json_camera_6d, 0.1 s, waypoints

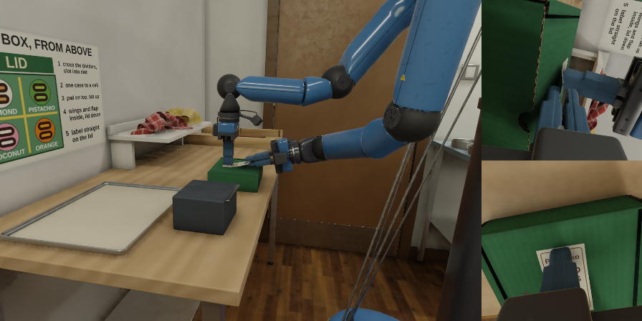R -39 1 951, -3 97 24, 15 -24 96, 0. L 29 2 939, -97 18 19, -21 -96 -20, 7. Base. Camera 1100, 3 -97 -24
{"right": {"position": [-0.039, 0.001, 0.951], "rotation": [-0.989, -0.062, 0.136, 0.147, -0.236, 0.961], "gripper": 0.000}, "left": {"position": [0.029, 0.002, 0.939], "rotation": [-0.144, 0.234, -0.961, -0.214, -0.956, -0.200], "gripper": 0.007}, "base": [0.000, 0.000, 0.000]}

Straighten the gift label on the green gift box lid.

{"right": {"position": [-0.039, 0.004, 0.951], "rotation": [-0.989, -0.064, 0.135, 0.146, -0.239, 0.960], "gripper": 0.004}, "left": {"position": [0.044, -0.002, 0.938], "rotation": [-0.143, 0.232, -0.962, -0.215, -0.956, -0.199], "gripper": 0.008}, "base": [0.000, 0.000, 0.000]}
